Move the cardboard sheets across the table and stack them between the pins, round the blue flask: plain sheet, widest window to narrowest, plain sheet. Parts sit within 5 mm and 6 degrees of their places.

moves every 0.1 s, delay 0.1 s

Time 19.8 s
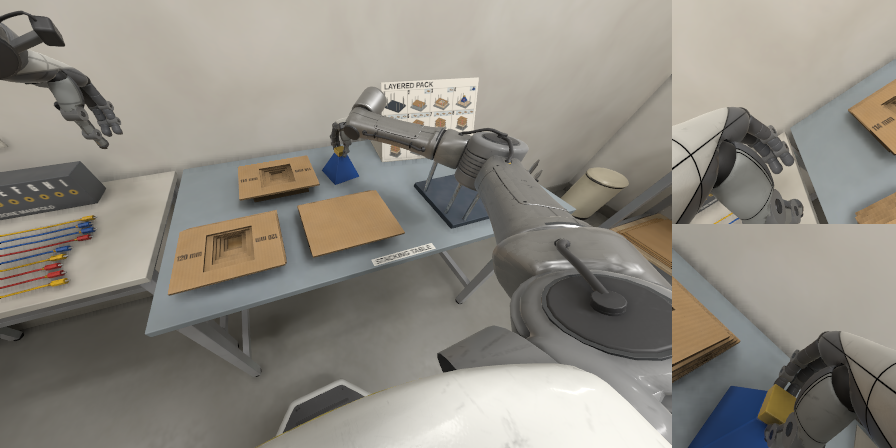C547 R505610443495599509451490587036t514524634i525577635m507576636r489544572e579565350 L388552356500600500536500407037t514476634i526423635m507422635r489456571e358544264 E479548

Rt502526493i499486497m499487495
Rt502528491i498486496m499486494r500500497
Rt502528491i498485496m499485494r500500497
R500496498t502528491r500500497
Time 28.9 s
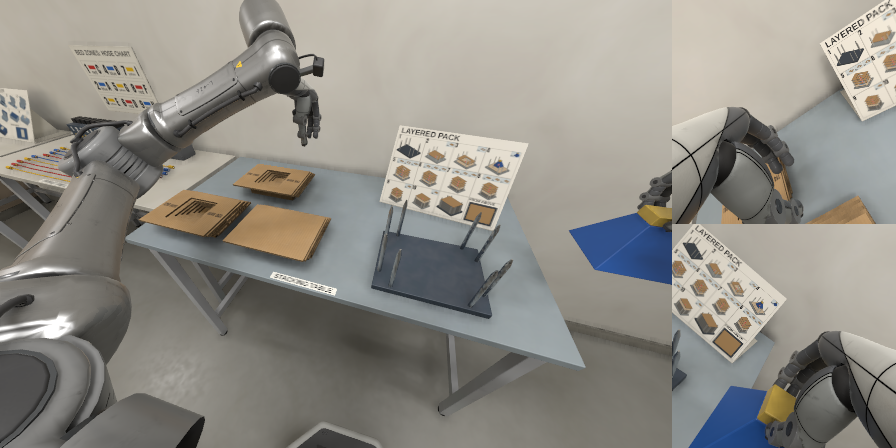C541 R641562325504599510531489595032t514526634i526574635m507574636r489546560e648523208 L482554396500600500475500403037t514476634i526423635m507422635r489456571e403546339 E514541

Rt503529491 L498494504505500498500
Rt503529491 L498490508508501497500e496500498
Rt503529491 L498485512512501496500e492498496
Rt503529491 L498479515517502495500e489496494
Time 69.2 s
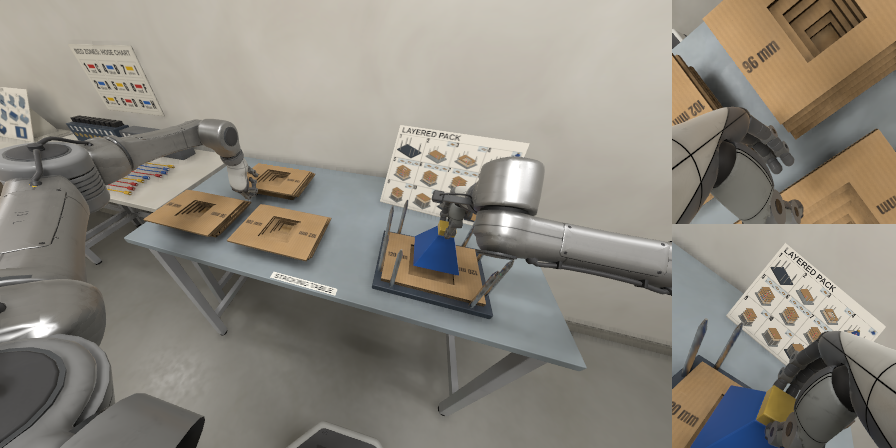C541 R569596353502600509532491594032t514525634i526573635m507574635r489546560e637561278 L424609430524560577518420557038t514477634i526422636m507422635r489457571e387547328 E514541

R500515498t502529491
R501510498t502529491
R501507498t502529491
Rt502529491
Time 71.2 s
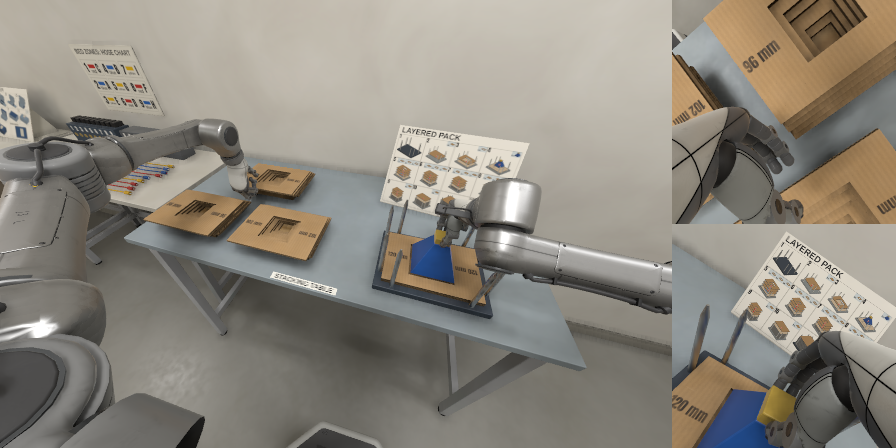C541 R570603353494599511533492594032t515526634i526574635m507575635r489546560e639566274 L424609430524560577518420557038t514477634i526422636m507422635r489457571e387547329 E514541

Rt501528491
Rt501528491
R500499498t501528491
R499499498t501528491
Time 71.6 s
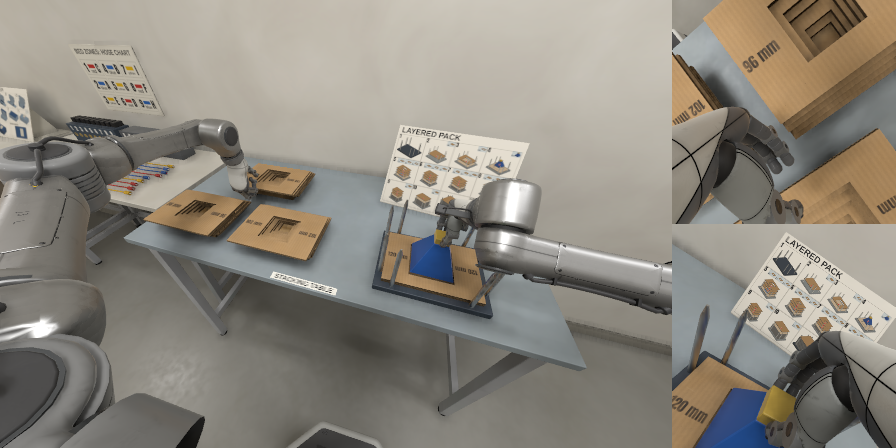C541 R570603353494599511533492594032t515526634i526574635m507574635r489546560e639566274 L424609430524560577518420557038t514477634i526422636m507422635r489457571e387547329 E514541

Rt501528491
Rt501528491
Rt501528491
Rt501528491
R500499499499500500500t501528491
R500499499499500498500t501528491
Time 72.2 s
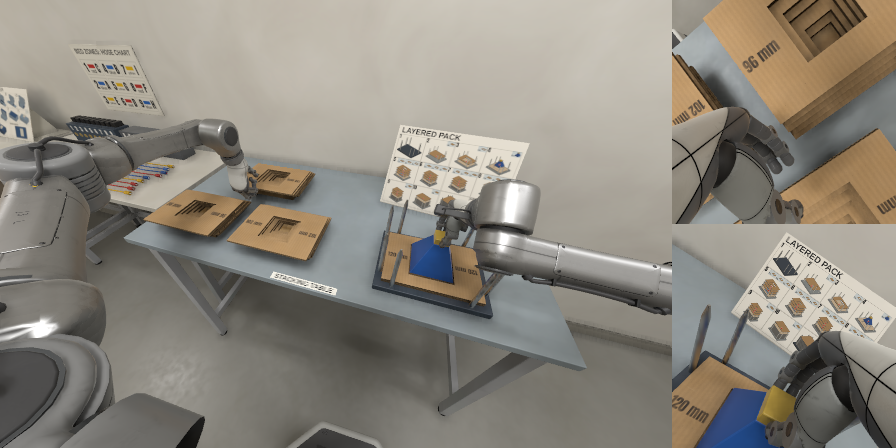C541 R569603353494599511533492594032t515526634i526574635m507574635r489546560e638566274 L424609430524560577518420557038t514477634i526422636m507422635r489457571e387547329 E514541

R500501499t501528491
R500503498t501528492
R501505498t501528492
R501505499t501529491
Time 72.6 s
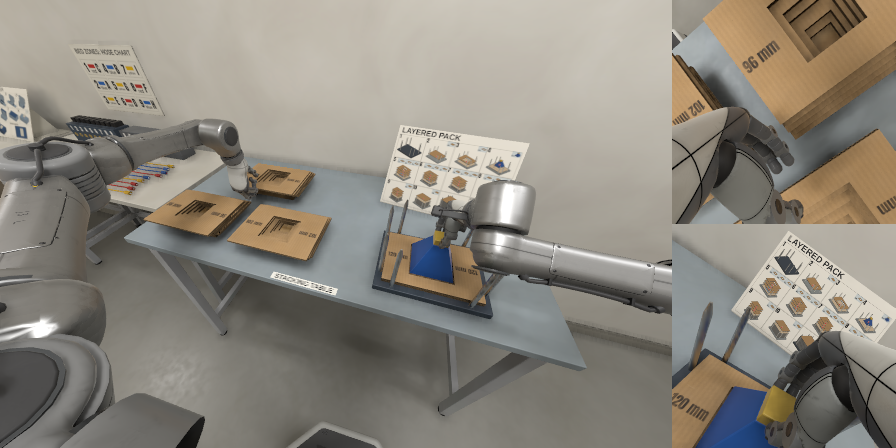C541 R569604353496599510532491594032t514525634i526573635m507574635r489546560e638566275 L424609430524560577518420557038t514477634i526422636m507422635r489457571e387547329 E514541

R501504499t501530491m500489497
Rt501529491
Rt501529491
Rt501529491
R501504499t501529491 L501498499
Rt501529491
Rt501529491
R501501499t501529491
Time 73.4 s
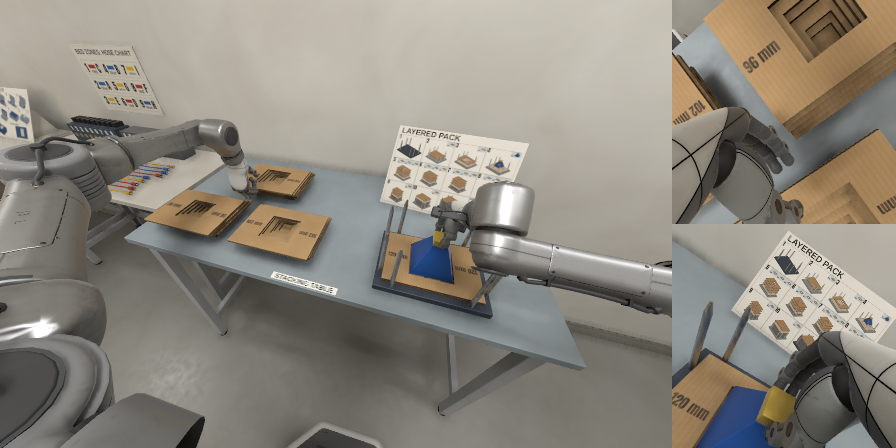C541 R569604354496599511533491594032t514525634i526573635m508573635r489546560e638567276 L424609430524560577518420557038t514477634i526422636m507422635r489457571e388548329 E514541

R501498499t501529491m499489497
R501497499497499501500t502530491
R501497499495499502500t502530490
R500497498t502530490
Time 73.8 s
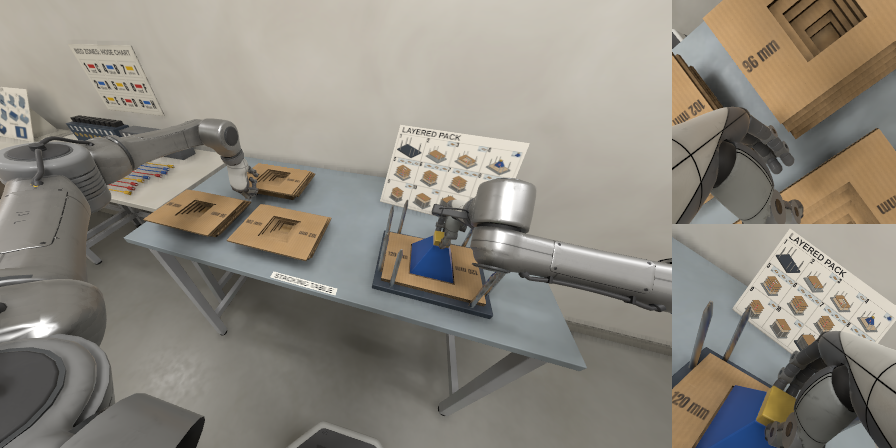C541 R569604353495600508532494595032t514525634i526573635m507574635r489546560e638566275 L424609430524560576518420557038t514477634i526422636m507422635r489457571e387548329 E514541

R500497498t502530490
R500498498499500500500t502530490
Rt502529490
Rt502529491
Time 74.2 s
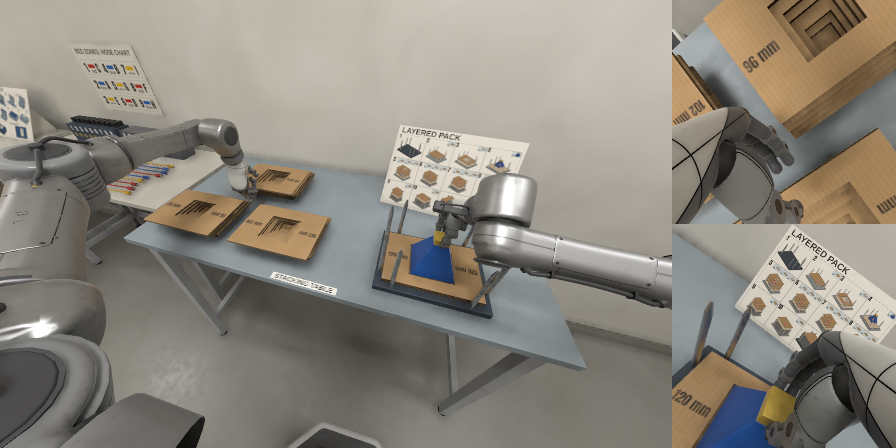C541 R569603353495600506532496595032t514525634i526573635m507574635r489546560e638565276 L424609430524560577518420557038t514477634i526422636m507422635r489457571e387547329 E514541

Rt501528491m499487495
Rt501528491
R500498499502500500500t501528491
R500498498505500499500t501528492
Rt501528492
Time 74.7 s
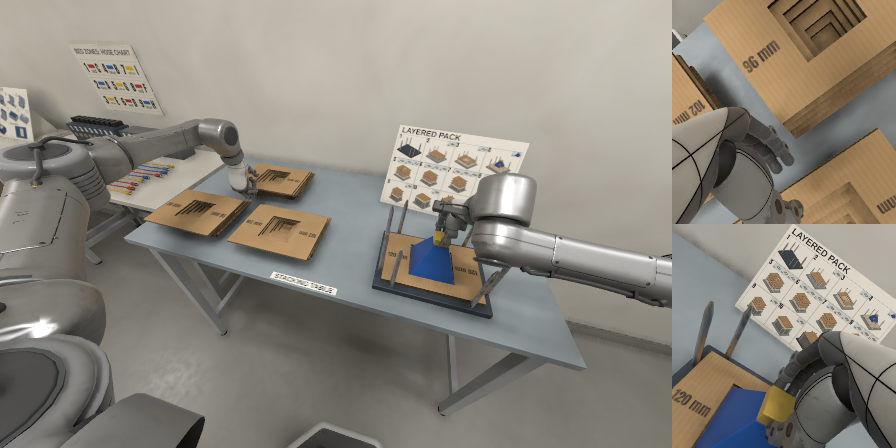C541 R569603353495600506532496595032t515526634i526574635m507574635r489546560e638565276 L424609430524560577518420557038t514477634i526422636m507422635r489457571e387547328 E514541

R501499498t501528491
R501500499t501529491
R501502499t501529491
R500503499t501528491
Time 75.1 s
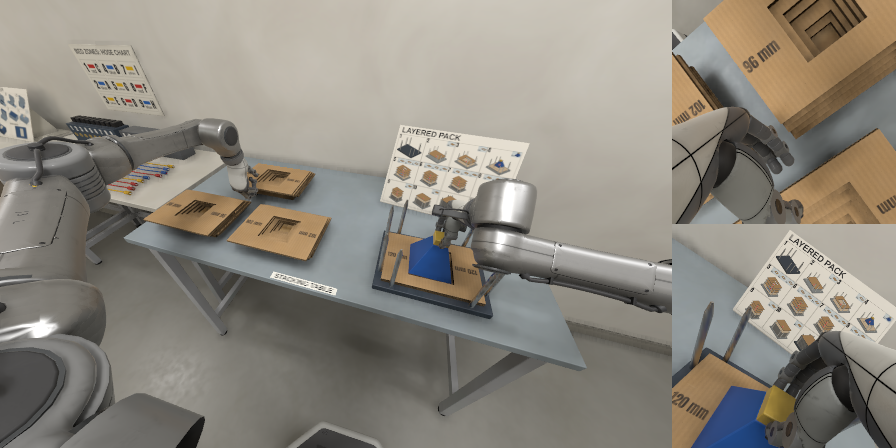C541 R569604353496599509532492594032t514526634i526574635m507574635r489546560e638566275 L424609430524560577518420557038t514477634i526422636m507422635r489457571e387547329 E514541

R500503498t501528491
Rt501528491
Rt501528492i498485496
Rt501528492
Rt501528492
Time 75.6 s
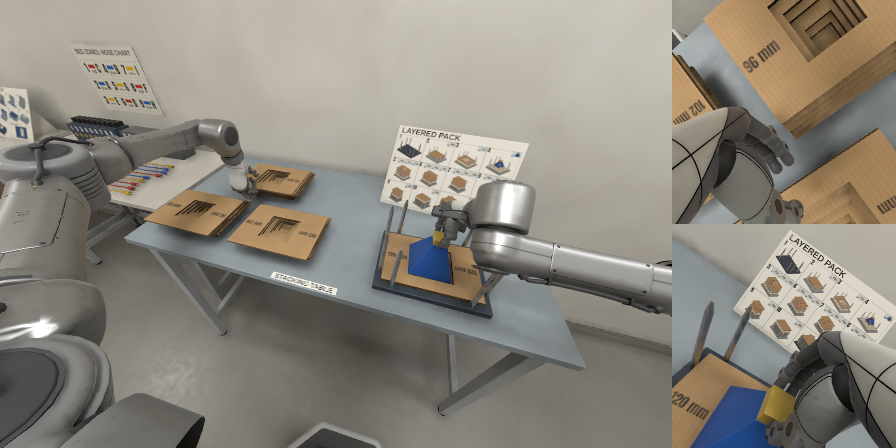C541 R569604353496599510532492594032t515526634i526574635m507575635r489546560e638567275 L424609430524560577518420557038t514477634i526422636m507422635r489457571e387547329 E514541

Rt501528491
Rt501528491
Rt501528492
R501501498t501528492
R501499498500501500500t501528492
R501498498t501528491
R502498497500501500500t501528491e500498500
R503499497t501528491e501497499
R503499497t501528491
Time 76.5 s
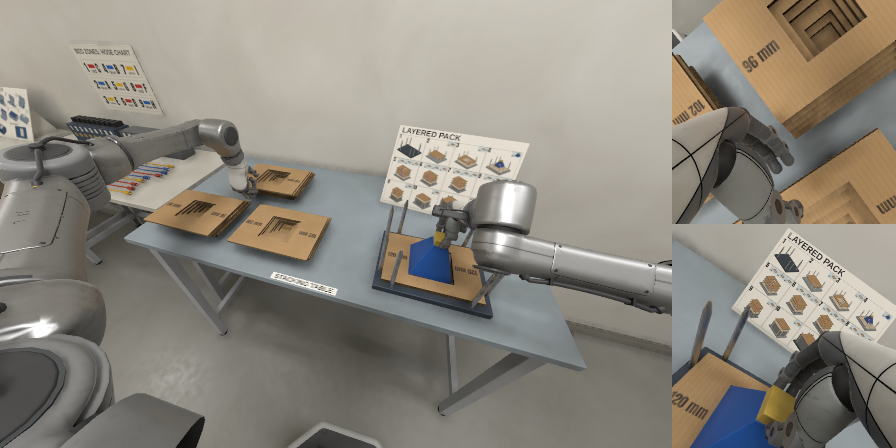C541 R569604353496599509533493594032t514526634i526574635m507575635r489546560e638567275 L424609430524560577518420557038t514477634i526422636m507422635r489457571e387548328 E514541

Rt501528491
Rt501528491
R500499499500500498500t501528491
R498500499500500497500t501528491
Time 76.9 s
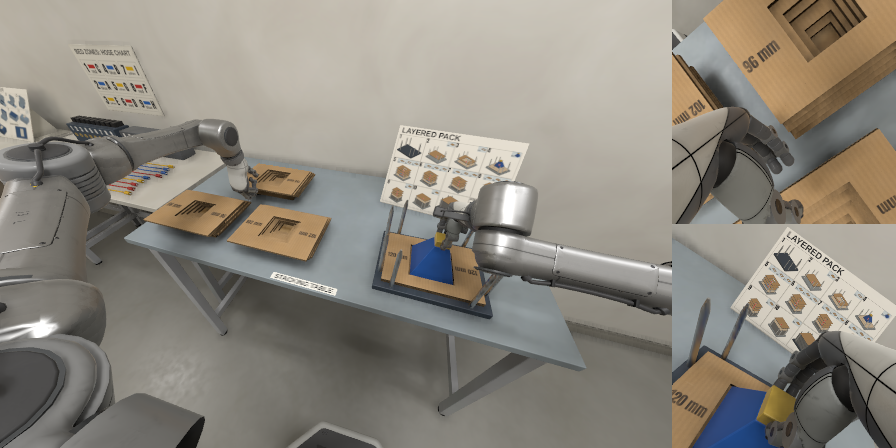C541 R570604352496599509533493594032t515526634i526574635m507575635r489546560e638566274 L424609430524560577518420557038t514477634i526422636m507422635r489457571e387548328 E514541

R497501500499500497500t501528491
R497501500499500497500t501528491
R498500499t501528491
R499500499500500499500t501528491
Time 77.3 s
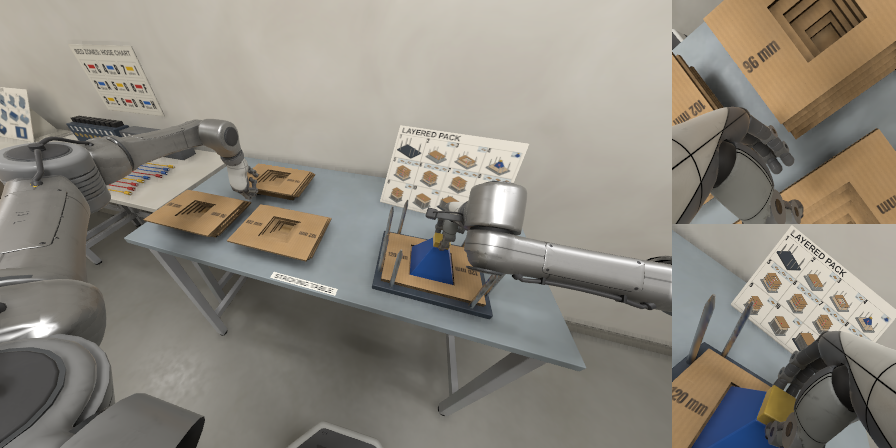C541 R569605353501600508533492594032t515526634i526574635m507575635r489546560e637566277 L424609430524560577518420557038t514477634i526422636m507422635r489457571e387548329 E514541

Rt501528491
Rt501528491
Rt501528491
Rt501528491
R500498499t501528491
Rt501528491
Rt501528491
Rt501528491
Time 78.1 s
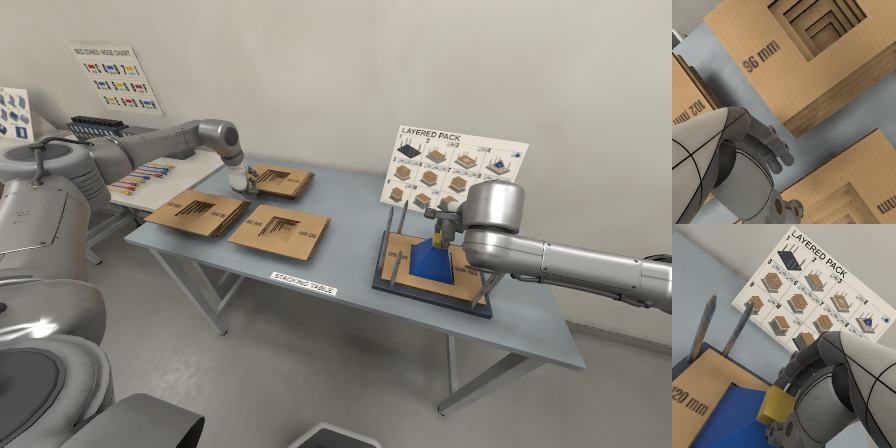C541 R569605353501600508533492594032t515526634i526574635m507575635r489546560e636566278 L424609430524560577518420557038t514477634i526422636m507422635r489457571e387548329 E514541

R501500498t501525493i498486496m499488496
Rt500512498i499494499m500495499
Rt500499500i501500500m501500500
Ri500501500m500501500
hold
Rt500500499i499501500m499501500
Rt500499500i500502500m500502500
R501499499t499495500i500506500m500505499r500499502
Rt499492500i500508499m500508499r500498505
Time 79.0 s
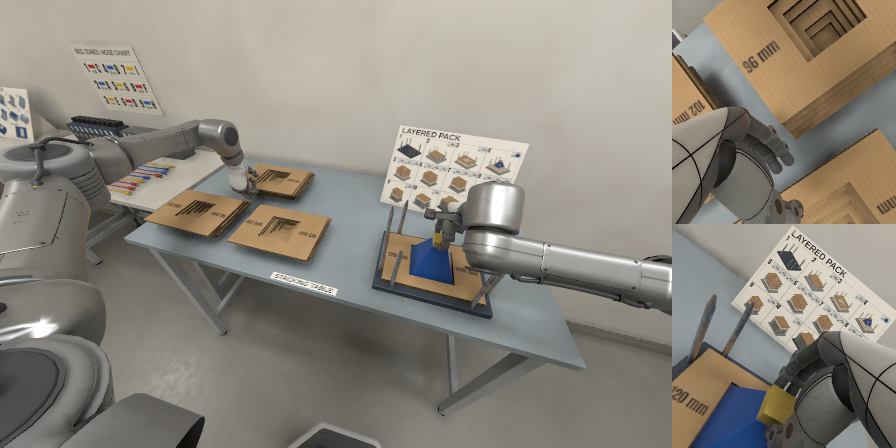C541 R569605353501600508533492594038t514523634i526577636m507578636r489546560e636566278 L424609430524560577518420557038t514477634i526422636m507422635r489457571e387548329 E514541

Rt499492500i500508500m500508500r500499506
Ri500505500r500499506
Rt500498500m500502500r500499505
Rr500499504
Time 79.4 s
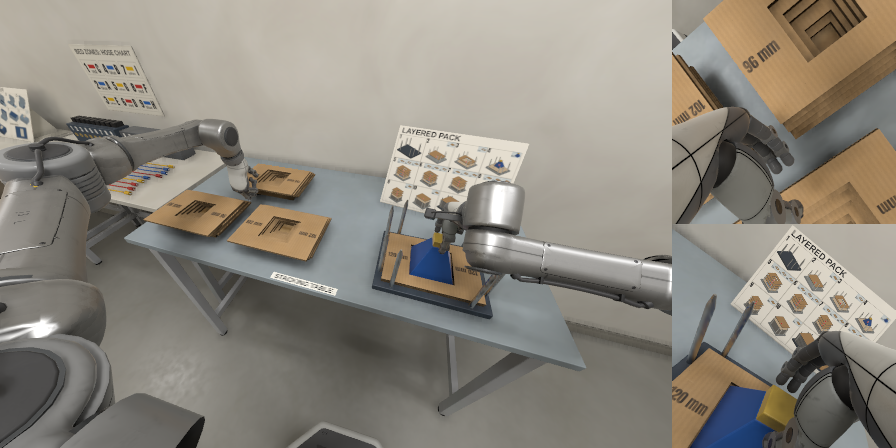C541 R569605353501600508533492594055t513515634i526586635m507586636r489544567e636566278 L424609430524560577518420557038t514477634i526422636m507422635r489457571e387548329 E514541

hold
hold
R500489499
R500475499
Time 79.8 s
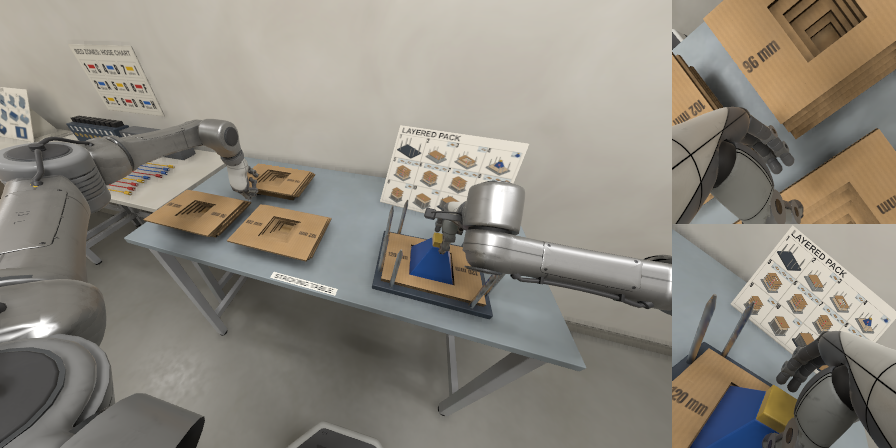C541 R569605353501600508533492594056t513515634i526587635m507587635r489543571e636566278 L424609430524560577518420557038t514477634i526422636m507422635r489457571e387548329 E514541

R501461498
R502452498
R513454495e507470493
R528464489e517474478
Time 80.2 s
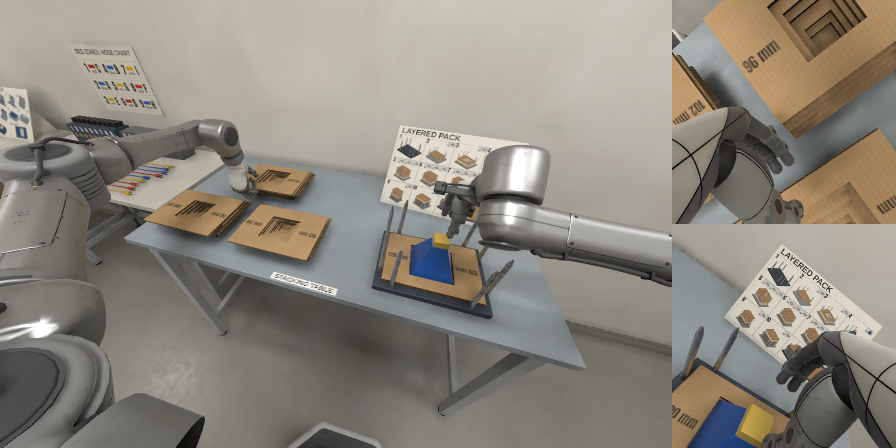C541 R569588353501600508533492594056t513515634i526587635m507587635r489543571e636558279 L424609430524560577518420557038t514477634i526422636m507422635r489457571e387548329 E514541

R541477484e524482463
R548487482e525488455
R551491482e523489451
R550493482e520486449
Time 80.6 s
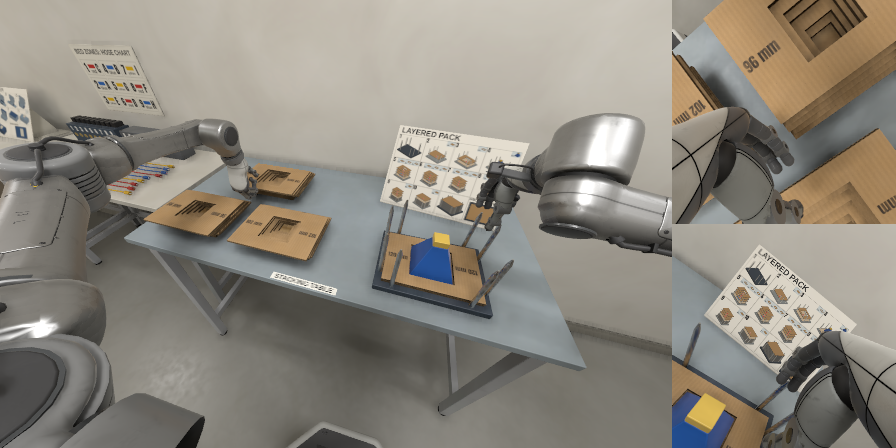C541 R587579347501600508533492594056t513515634i526587635m507587635r489543571e645549265 L424609430524560577518420557038t514477634i526422636m507422635r489457571e387548329 E514541

R550494481e516487449
R549493482e512486451
R550493482
R550493481
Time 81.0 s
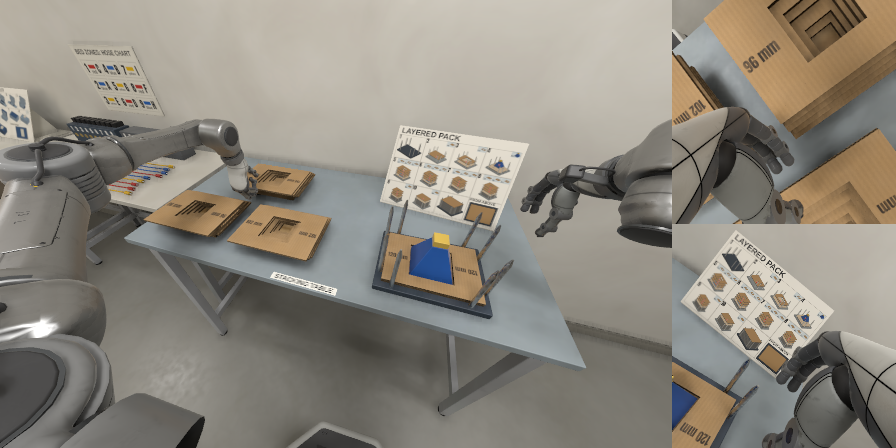C541 R608577339501600508533492594056t513515634i526587635m507587635r489543571e652543242 L424609430524560577518420557038t514477634i526422636m507422635r489457571e387548329 E514541

R550493481
R549493482
R545493484
R538494486
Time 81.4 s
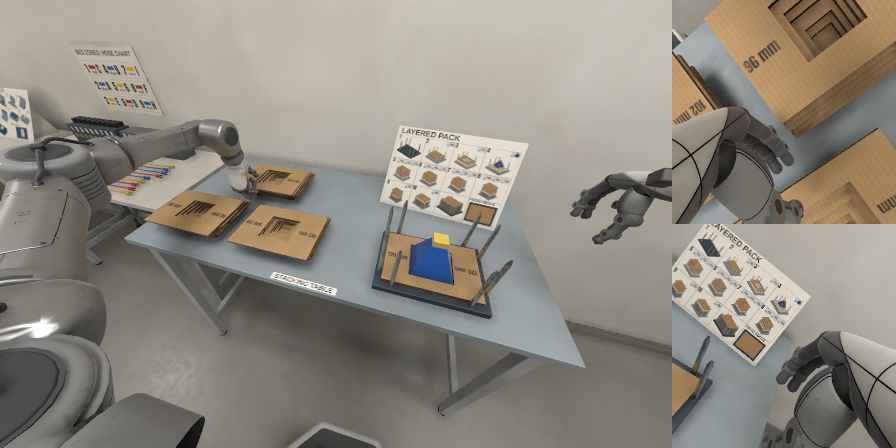C541 R629574332501600508533492594056t513515634i526587635m507587635r489543571e653534222 L424609430524560577518420557038t514477634i526422636m507422635r489457571e387548329 E514541

R524496490
R510498495
hold
R500499499
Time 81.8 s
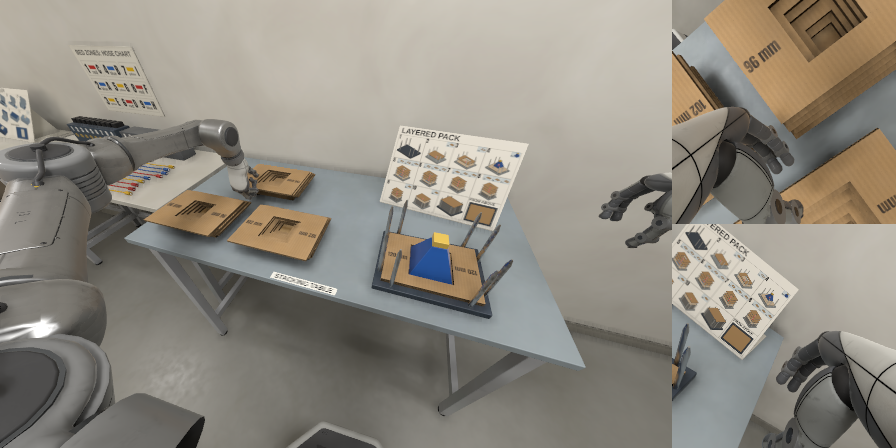C541 R637573329501600508533492594056t513515634i526587635m507587635r489543571e651529214 L424609430524560577518420557038t514477634i526422636m507422635r489457571e387548329 E514541

Li500501500
L501507503t501497500i500505500m500504500
L503519508t501496500i500505500m500505500
L504526511i500506500m500505500
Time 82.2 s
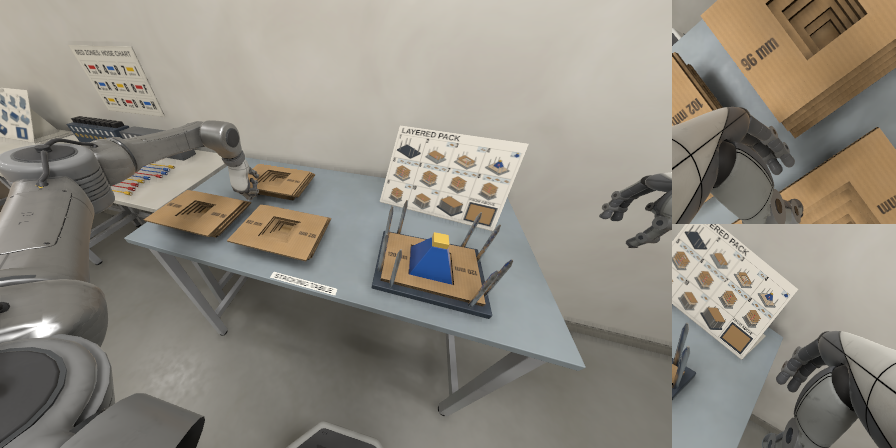C541 R637573329501600508533492594056t513515634i526587635m507587635r489543571e651529214 L424612432524560577518420557034t514475634i526425636m507424635r489457571e388548330 E514541

L504524511500499500500t500497500i500506500m500505500
L503516509t500497500i500506500m500505500
L503510506500500500500t500497500i500506500m500505500
L501504503t501497500i500506500m500505500
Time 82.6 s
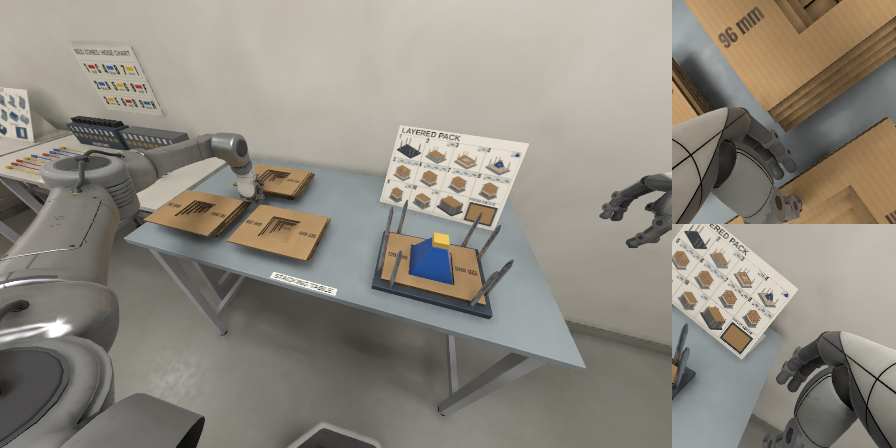C541 R637573329501600508533492594056t513515634i526587635m507587635r489543571e651529213 L426621436523560576518420558023t515471634i526433636m507431635r489457571e393555333 E514541

L501501501t501496500i500506500m500505500
Li500506500m500505500
Lt501496501i500506500m500505500
Lt501496501i500506500m500505500
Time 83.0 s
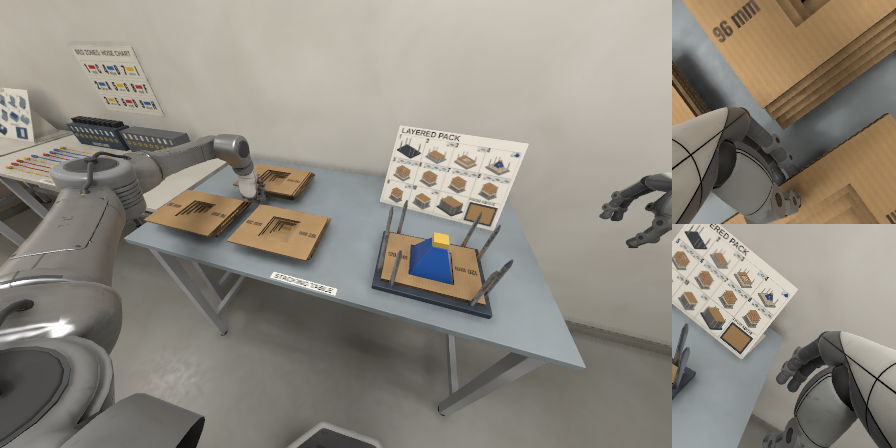C541 R637573329501600508533492594056t513515634i526587635m507587635r489543571e651529214 L427622437524560576518420558012t516467634i526440636m507437635r489457571e395556335 E514541

Lt500501500i499503499m500505500
Li499502499m500505500
Lt501489497i499506498m500502498
Lt502479495i498509498m500504497r500500497
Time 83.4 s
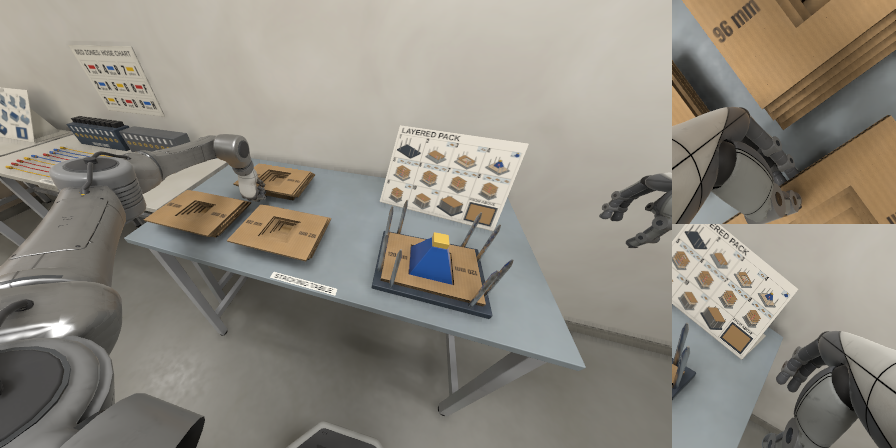C541 R637573329501600508533492594056t513515634i526587635m507587635r489543571e651529214 L426622437523560576518420558009t515468635i526443636m507443636r489457571e395556335 E514541

Lt503473491i497513495m499508494
Lt503475491i496515494m499510494r500500497
Lt502476492r500500497
Lt502476492m499510495r500500497
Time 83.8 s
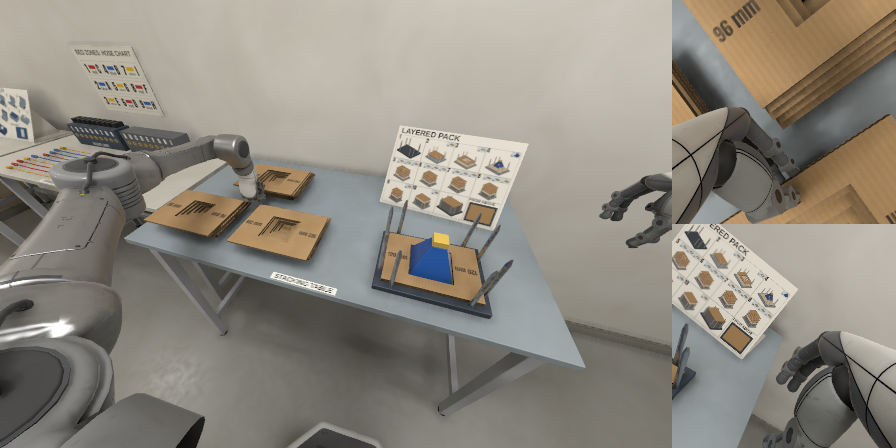C541 R637573329501600508533492594056t513515634i526587635m507587635r489543571e651529214 L427622437523560577518420557005t516464634i528443636m507442635r489456568e395556335 E514541

Lt502476491r500500497
Lt502476491r500499497
L499499498t502476491r500499497
Lt502476491r500499497
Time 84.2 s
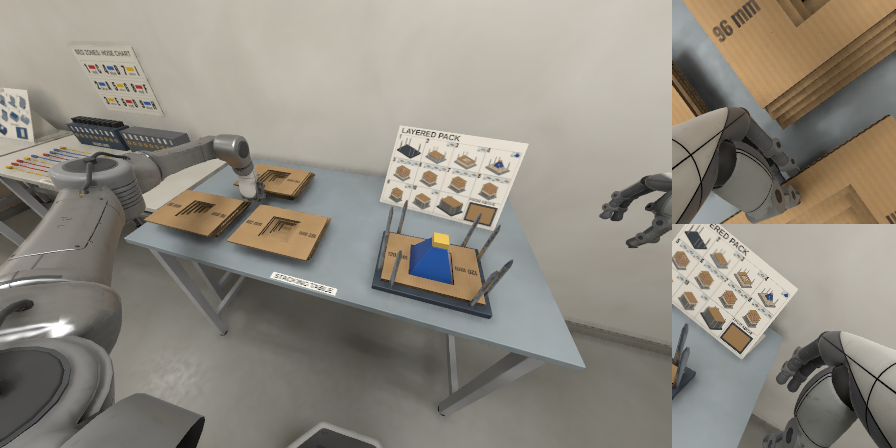C541 R637573329501600508533492594056t513515634i526587635m507587635r489543571e651529214 L427622437524560577517420557005t516464634i528443636m506442635r489456563e395556334 E514541

Lt502476491r500499498
L499499499t502476492m500509495
Lt502476492r500498499
L499499497501500500500t502476492
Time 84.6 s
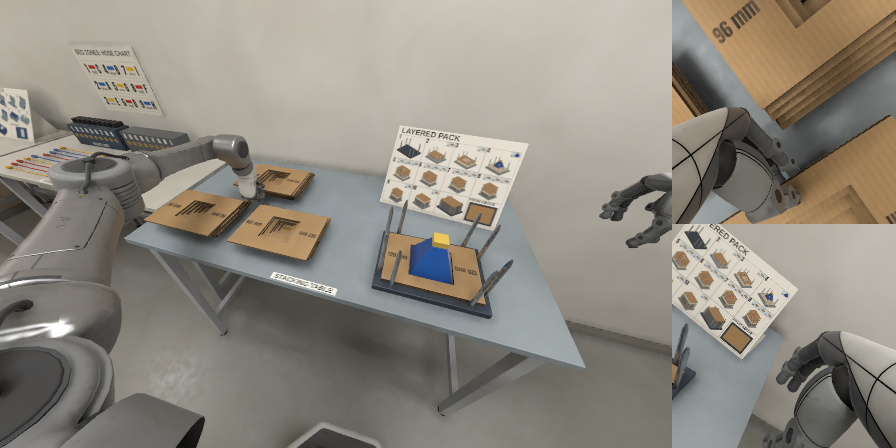C541 R637573329501600508533492594056t513515634i526587635m507587635r489543571e651529214 L426622437524560577517420557005t516464634i528443636m507442635r489455561e395556334 E514541

L498497493505500499500t502476491
L497492490509500497500t502476491
L498484493514500496500t502476491
L499477497517500495500t502476491
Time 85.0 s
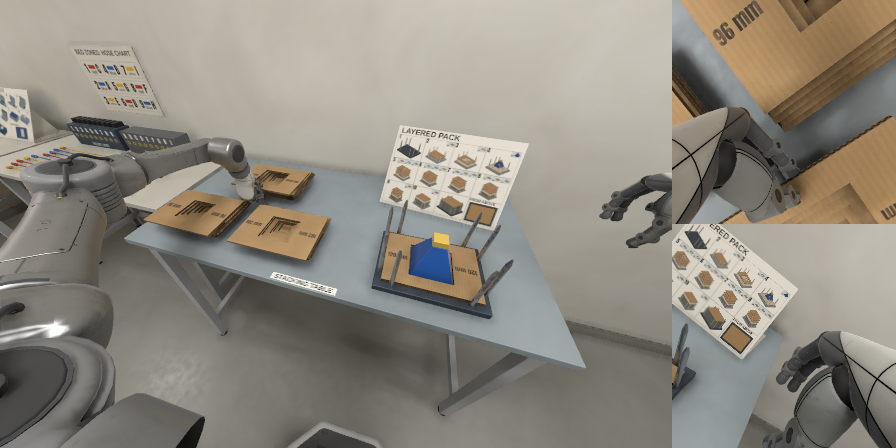C541 R637573329501600508533492594056t513515634i526587635m507587635r489543571e651529213 L425619435525551582515414549004t516464634i528445636m507443634r489453560e389555330 E514541

L501473500518501494500t502476491m499507497
L501470501517501494500t502476491
L501463504515501495500t502476491
L504457500513500496500t502476491i496510496
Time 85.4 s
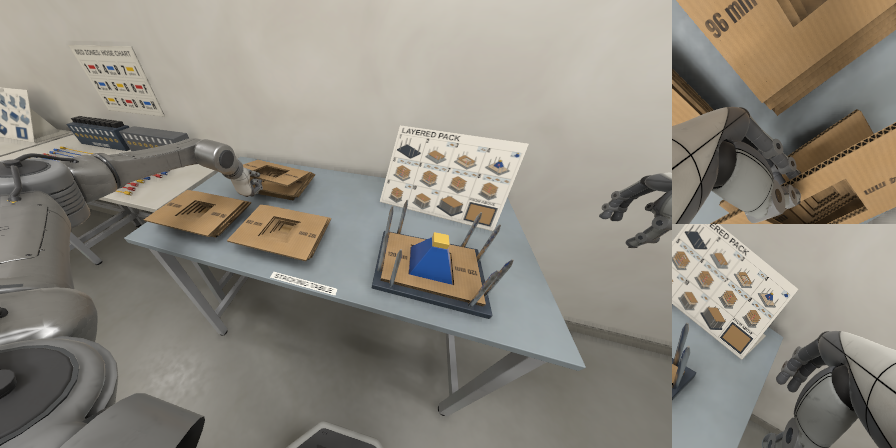C541 R637573329501600508533492594056t513515634i526587635m507587635r489543571e651529214 L426607436528527592507404526002t516464634i527447635m506445633r489453560e380552323 E514541

L512464483509500498500t502476491
L518474465505500499500t502475491m500505498
L521485455502500499500t502475491
L523492450t502476491
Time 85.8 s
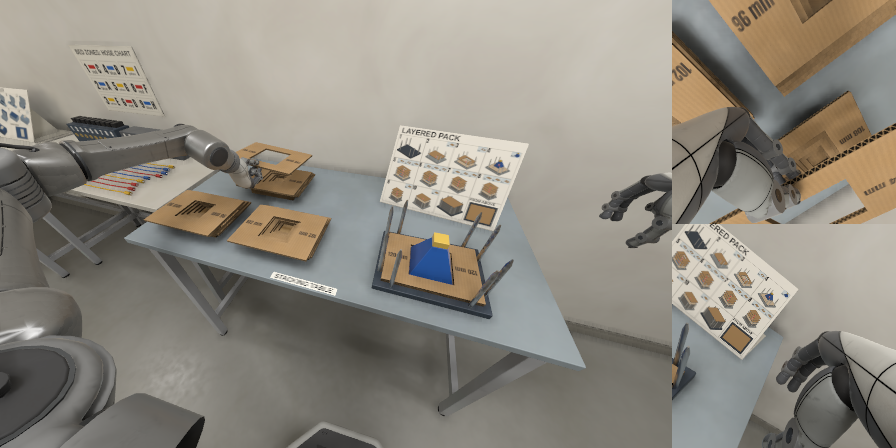C541 R637573329501600508533492594056t513515634i526587635m507587635r489543571e651529214 L431593428528515595505401515002t516464634i527447635m507445634r489453560e374544317 E514541

L523495449500501500500t502476491
L523495450500501500500t502476491
L524495450t502476491
L525495450500500500500t502476491e496491493
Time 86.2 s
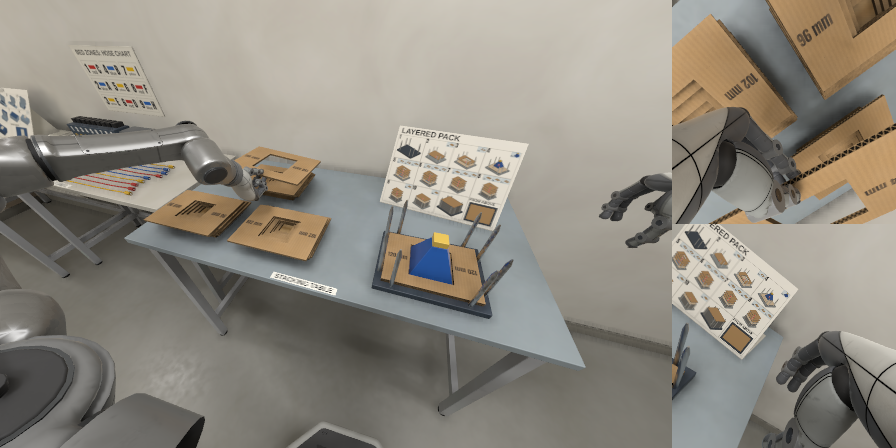C541 R637573329501600508533492594056t513515634i526587635m507587635r489543571e651529214 L441591407529514595504401514002t516464634i527447635m507444634r489453560e369538309 E514541

L527495451t502476491e501492499
L529495453501500500500t502476491
L533495456t501476491
L537495459501500499500t501476491
